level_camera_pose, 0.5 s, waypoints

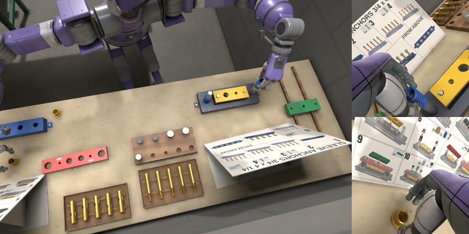R -631 870 95, 0 100 0, -27 0 -96, 50, tips 14 14 124, 24 79 125, 6 79 126, -10 40 66. L 389 772 412, 0 100 0, 10 0 99, 25, tips 15 -25 124, 24 -65 125, 6 -66 125, -10 -43 55. Base. Camera 920, 4 95 31, 100 -4 0
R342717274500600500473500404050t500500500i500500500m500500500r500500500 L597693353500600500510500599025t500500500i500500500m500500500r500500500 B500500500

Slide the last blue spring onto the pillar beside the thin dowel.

L598700353500600500510500599011t501492499i500503499m501504498r500501501
